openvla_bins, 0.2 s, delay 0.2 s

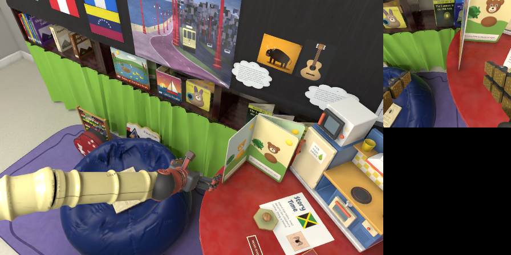R 37 155 998, 44 -1 90, 82 41 -40, 132. Camera 1003, 1 -70 -71

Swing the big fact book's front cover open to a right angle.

done
